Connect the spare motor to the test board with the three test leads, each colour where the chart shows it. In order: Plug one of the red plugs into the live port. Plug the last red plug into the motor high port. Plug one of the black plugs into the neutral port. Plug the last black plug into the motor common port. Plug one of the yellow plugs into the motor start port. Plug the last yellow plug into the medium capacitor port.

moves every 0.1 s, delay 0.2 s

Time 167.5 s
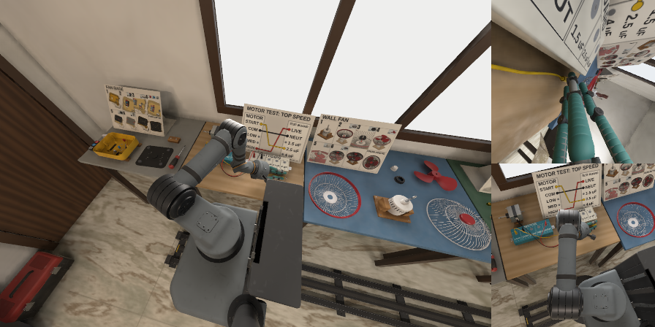C554 R552705378583554516511458590025e487607361 E423554

R499505497
R498503495
R497501493
R497500491500500501500
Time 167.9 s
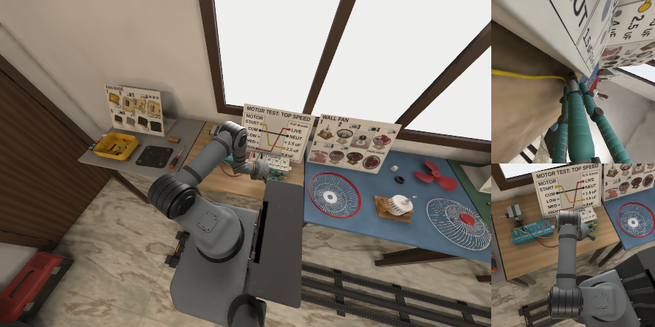C554 R552708377583554516510458590025e487609360 E423554

R498500490
R499500491
hold
hold
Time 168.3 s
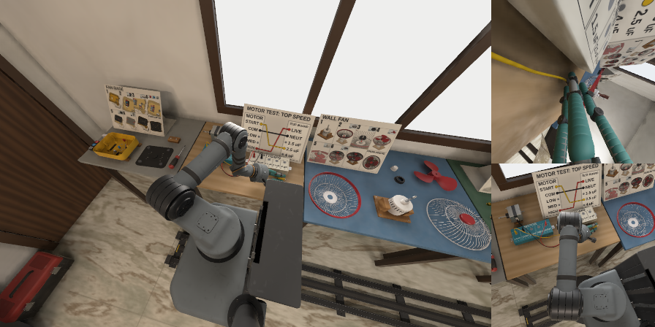C554 R551708374582554516511458590025e488609358 E423554

R500500500
hold
hold
hold
